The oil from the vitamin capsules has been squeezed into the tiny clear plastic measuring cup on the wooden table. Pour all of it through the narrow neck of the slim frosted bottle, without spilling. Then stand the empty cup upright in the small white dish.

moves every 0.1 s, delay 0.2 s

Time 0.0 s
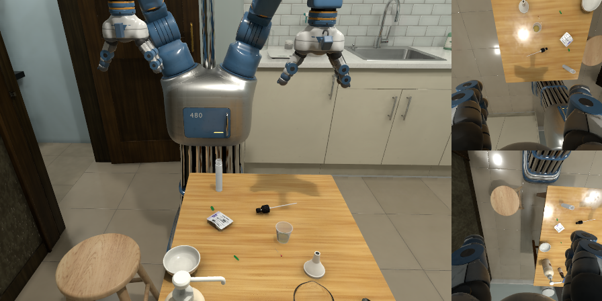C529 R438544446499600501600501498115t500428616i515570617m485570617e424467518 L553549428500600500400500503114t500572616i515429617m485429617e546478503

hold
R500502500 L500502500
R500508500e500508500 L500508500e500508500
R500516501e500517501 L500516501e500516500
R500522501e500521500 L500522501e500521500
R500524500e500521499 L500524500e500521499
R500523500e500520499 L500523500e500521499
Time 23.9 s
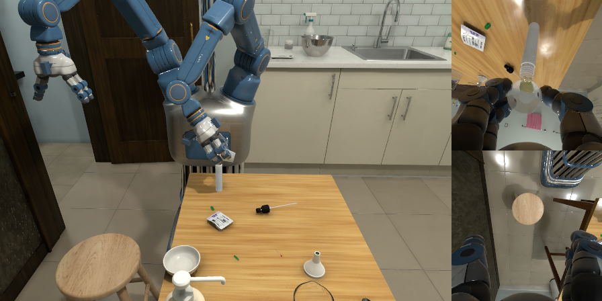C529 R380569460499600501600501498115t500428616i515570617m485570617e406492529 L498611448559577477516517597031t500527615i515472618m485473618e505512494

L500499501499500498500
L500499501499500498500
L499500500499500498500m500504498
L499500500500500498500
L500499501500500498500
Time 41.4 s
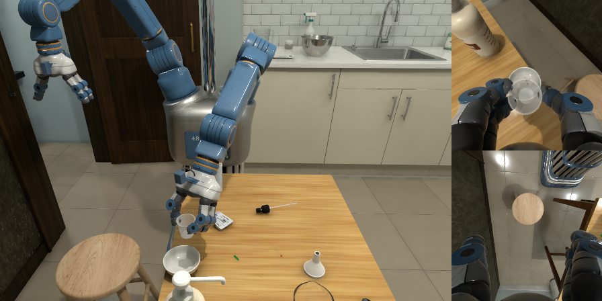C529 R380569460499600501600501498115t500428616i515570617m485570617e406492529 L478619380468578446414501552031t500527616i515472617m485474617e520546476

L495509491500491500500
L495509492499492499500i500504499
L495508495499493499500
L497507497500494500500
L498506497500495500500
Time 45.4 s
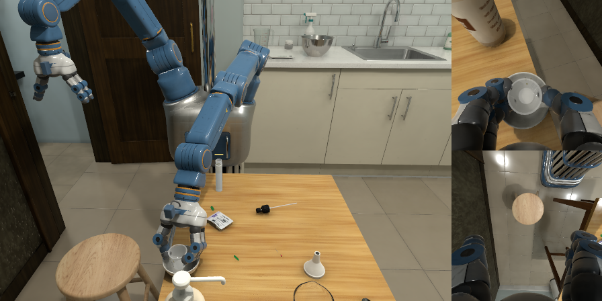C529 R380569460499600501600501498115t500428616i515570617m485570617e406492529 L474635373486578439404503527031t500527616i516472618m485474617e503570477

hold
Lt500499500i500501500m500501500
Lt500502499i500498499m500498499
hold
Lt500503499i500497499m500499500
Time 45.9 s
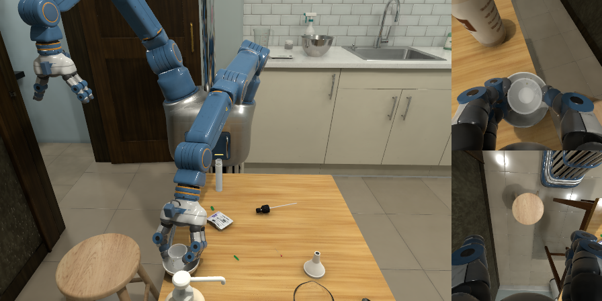C529 R380569460499600501600501498115t500428616i515570617m485570617e406492529 L474634373486578439404503527034t500528616i516471618m485472617e503569477

Li500499500m500499500
hold
Li500501500
Lt500501501i500501500
hold
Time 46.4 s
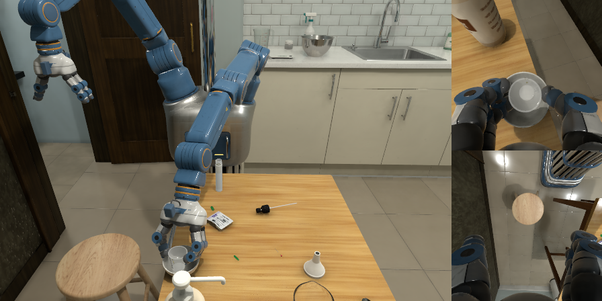C529 R380569460499600501600501498115t500428616i515570617m485570617e406492529 L474634373486578439404503527038t500530615i516469617m485471617e503569477

hold
L500499500
L500498501
L500498501t500500501
L500497500t500502500i500498500m500497500
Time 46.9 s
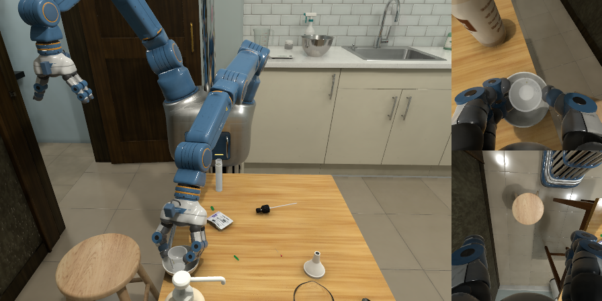C529 R380569460499600501600501498115t500428616i515570617m485570617e406492529 L474634373486578439404503527038t500531616i516469617m485471617e503569477

Lt500502500
hold
Lt500502500
Lt500503500i499498500m500497500
L500498500t500504500i499497500
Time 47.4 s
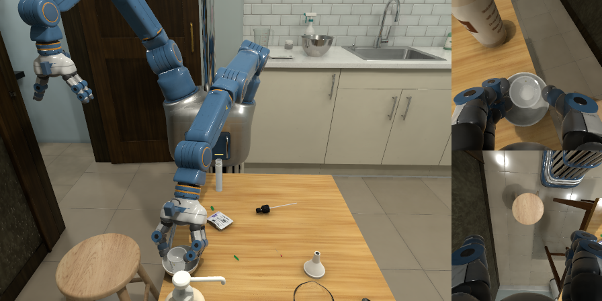C529 R380569460499600501600501498115t500428616i515570617m485570617e406492529 L474633373486578439404503527042t500533616i516468617m485469617e503568477

Lt500503500
L500498500t500504500i500496500m500496501
L500497500
L500496500t500505500i500495500m500494500
L500496500t500502500i500498500m500497500
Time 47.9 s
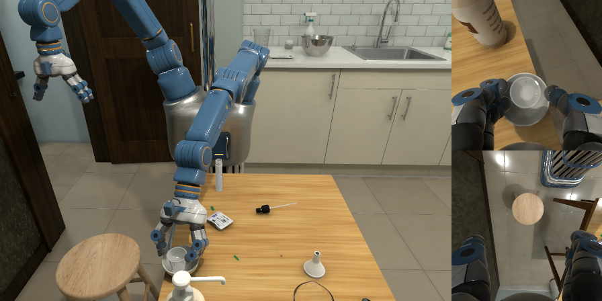C529 R380569460499600501600501498115t500428616i515570617m485570617e406492529 L474633373486578439404503527048t500537616i515465617m485466617e503568477

L500494501t500506500i500494500m500494500
L500492501t500502500i500498500m500498500
L500491501t500506500i500493500m500494500
L500490501t500502500i500498500m500498500
L500487501t500507500i500493500m500493500
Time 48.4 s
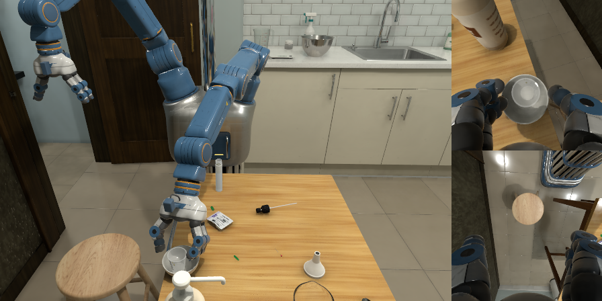C529 R380569460499600501600501498115t500428616i515570617m485570617e406492529 L474630373486578439404503527059t500542616i515460617m485460618e503565476

L501485501t500502500i500498500m500498500
L501483503t500507500i500493500m500493500
L501482506t500502500i500498500m500497500
L502480508t500507500i500493500m500492500
L503480510t500502500i500497500m500497500
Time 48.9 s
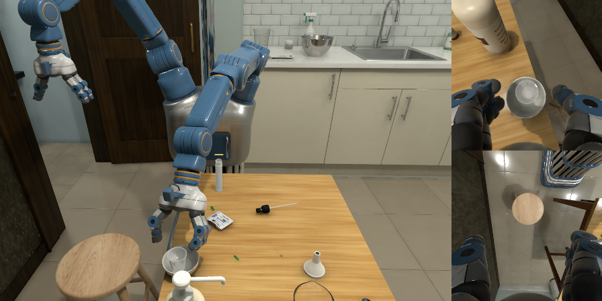C529 R380569460499600501600501498115t500428616i515570617m485570617e406492529 L474622374485578439404503527071t500548616i515454617m485454618e504553477

L503480512t500507500i500492500m500493500
L504481514t500503500i500497500m500497500
L505483516t500507500i500493500m500493500
L505484517t500503500i500497500m500497500
L505486516t500507500i500493500m500493500
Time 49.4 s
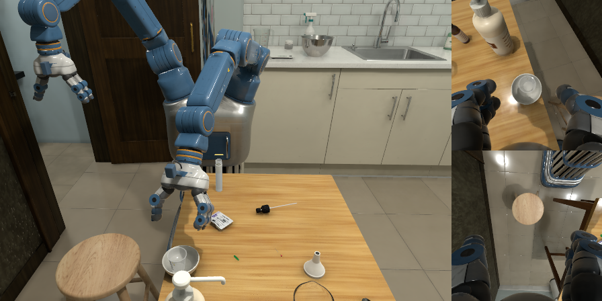C529 R380569460499600501600501498115t500428616i515570617m485570617e406492529 L476612379486578439404503527083t500554616i515448618m485448618e505539480

L504488515t500504500i500496500m500497500
L505491514t500507500i500493500m500493500
L504493512
L502496506
Lm500498499
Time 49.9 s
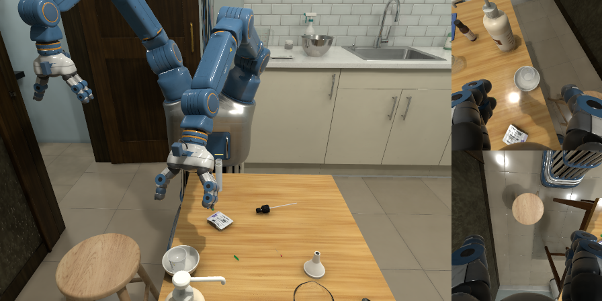C529 R380569460499600501600501498115t500428616i515570617m485570617e406492529 L478605388485578439404503527096t500560616i515441618m485442618e507525485

L500499500
hold
hold
hold
hold
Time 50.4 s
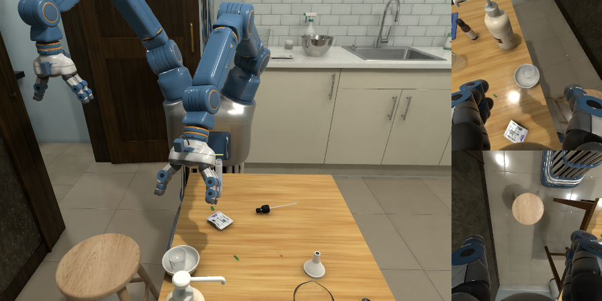C529 R380569460499600501600501498115t500428616i515570617m485570617e406492529 L479604389486578439404503527103t500564616i515438618m485438617e507523486

hold
hold
hold
hold
hold
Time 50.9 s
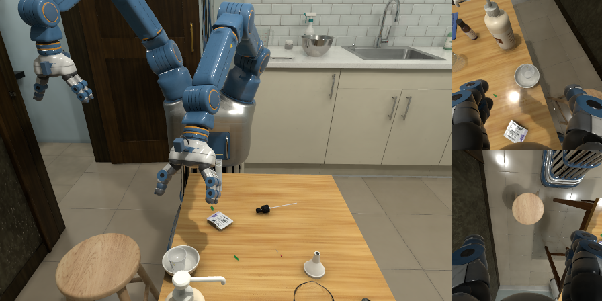C529 R380569460499600501600501498115t500428616i515570617m485570617e406492529 L479604389486578439404503527104t500564616i515438618m485438617e507523486

hold
hold
hold
hold
hold
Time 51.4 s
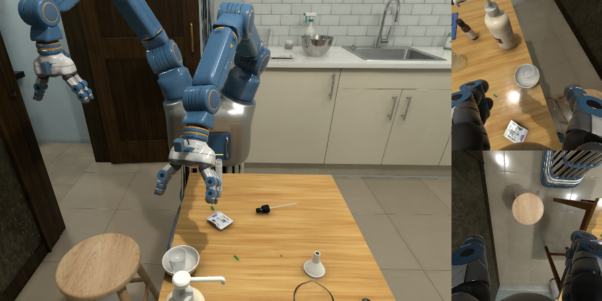C529 R380569460499600501600501498115t500428616i515570617m485570617e406492529 L479604389486578439404503527104t500564616i515438618m485438617e507523486

hold
hold
hold
hold
hold
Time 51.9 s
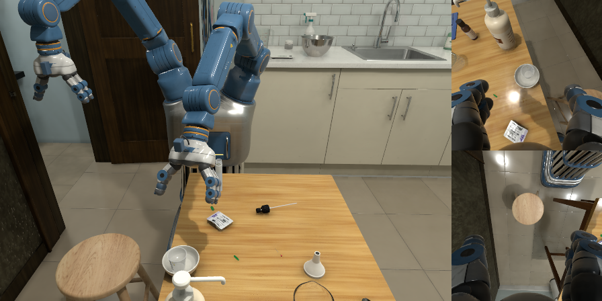C529 R380569460499600501600501498115t500428616i515570617m485570617e406492529 L479604389486578439404503527104t500564616i515438618m485438617e507523486

done
